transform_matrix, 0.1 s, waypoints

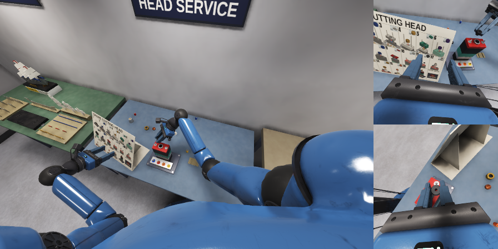R 521 62 1027, -10 70 -71, 99 13 -1, 22. L 491 341 1060, 61 -55 -57, -67 -74 0, 64. Base. Camera 102 -18 1704, 58 -14 -80, -24 -97 0
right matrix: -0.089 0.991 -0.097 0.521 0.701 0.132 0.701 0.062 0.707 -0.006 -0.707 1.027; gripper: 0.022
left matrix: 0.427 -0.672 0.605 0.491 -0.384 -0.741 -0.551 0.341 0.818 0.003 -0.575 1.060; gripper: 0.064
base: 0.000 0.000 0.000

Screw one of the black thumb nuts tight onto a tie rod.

right matrix: -0.088 0.992 -0.089 0.521 0.698 0.125 0.705 0.065 0.711 0.000 -0.704 1.027; gripper: 0.000
left matrix: 0.424 -0.670 0.609 0.492 -0.377 -0.742 -0.554 0.341 0.823 0.006 -0.568 1.061
